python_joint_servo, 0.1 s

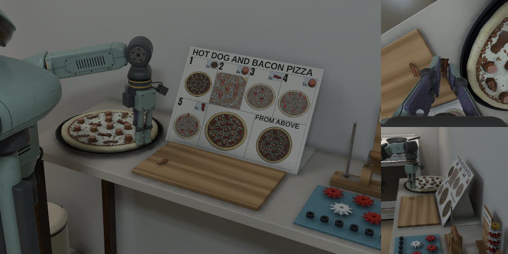R joints -48 106 72 108 68 101 -36, 659 -70 73, 0 -1 -100, 48 88 -1, 14. Torso joints 562. Camera -501 -775 711, 82 39 -41, 44 -90 3
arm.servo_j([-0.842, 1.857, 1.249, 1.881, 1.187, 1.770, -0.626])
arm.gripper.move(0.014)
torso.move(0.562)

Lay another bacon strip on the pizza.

arm.servo_j([-0.949, 1.848, 1.252, 1.870, 1.204, 1.784, -0.340])
arm.gripper.move(0.010)
